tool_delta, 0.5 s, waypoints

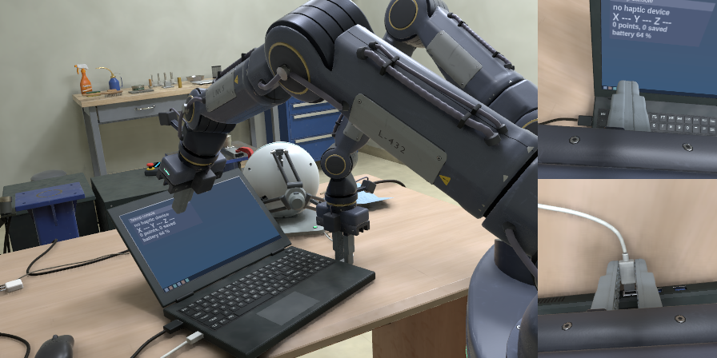R 124 498 1063, 0 100 0, 69 0 -73, 15. L -191 300 923, -41 82 41, 71 0 71, 0. Camera 1262, -2 27 96, 100 8 0

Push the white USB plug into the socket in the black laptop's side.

R508503497500500500485 L500500500
